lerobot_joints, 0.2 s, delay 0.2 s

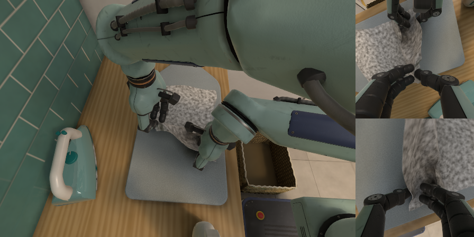R joints -76 86 -10 35 -22 79 72, 308 531 44, 12 17 -98, 93 -37 5, 17, tips 0 -18 172, 15 21 175, -15 21 175. L joints 41 11 -10 93 -32 72 -85, 362 677 145, 0 0 -100, -95 31 0, 0, tips 0 11 174, 15 -10 176, -15 -11 177. Torso joints 530. Camera 97 571 604, 51 7 -86, 6 -100 -5
{"right_j1.pos": -75.6, "right_j2.pos": 86.4, "right_j3.pos": -9.8, "right_j4.pos": 34.6, "right_j5.pos": -21.7, "right_j6.pos": 78.9, "right_j7.pos": 72.0, "right_grip.pos": 11, "right_thumb_x.pos": 0.0, "right_thumb_y.pos": -17.9, "right_thumb_z.pos": 171.9, "right_index_x.pos": 15.2, "right_index_y.pos": 21.3, "right_index_z.pos": 175.4, "right_middle_x.pos": -15.2, "right_middle_y.pos": 21.3, "right_middle_z.pos": 175.2, "left_j1.pos": 41.5, "left_j2.pos": 11.3, "left_j3.pos": -10.1, "left_j4.pos": 92.8, "left_j5.pos": -31.6, "left_j6.pos": 71.7, "left_j7.pos": -84.6, "left_grip.pos": 0, "left_thumb_x.pos": 0.0, "left_thumb_y.pos": 10.6, "left_thumb_z.pos": 174.1, "left_index_x.pos": 15.2, "left_index_y.pos": -10.2, "left_index_z.pos": 175.7, "left_middle_x.pos": -15.2, "left_middle_y.pos": -11.5, "left_middle_z.pos": 176.7, "t1.pos": 530.0}

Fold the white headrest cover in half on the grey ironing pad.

{"right_j1.pos": -75.0, "right_j2.pos": 86.2, "right_j3.pos": -9.9, "right_j4.pos": 34.8, "right_j5.pos": -21.7, "right_j6.pos": 78.8, "right_j7.pos": 71.5, "right_grip.pos": 13, "right_thumb_x.pos": 0.0, "right_thumb_y.pos": -21.0, "right_thumb_z.pos": 176.0, "right_index_x.pos": 15.2, "right_index_y.pos": 19.8, "right_index_z.pos": 177.9, "right_middle_x.pos": -15.2, "right_middle_y.pos": 20.1, "right_middle_z.pos": 177.8, "left_j1.pos": 41.5, "left_j2.pos": 11.3, "left_j3.pos": -10.1, "left_j4.pos": 92.8, "left_j5.pos": -31.6, "left_j6.pos": 71.6, "left_j7.pos": -84.6, "left_grip.pos": 0, "left_thumb_x.pos": 0.0, "left_thumb_y.pos": -5.4, "left_thumb_z.pos": 165.9, "left_index_x.pos": 15.2, "left_index_y.pos": 1.1, "left_index_z.pos": 170.9, "left_middle_x.pos": -15.2, "left_middle_y.pos": 2.6, "left_middle_z.pos": 170.6, "t1.pos": 530.0}
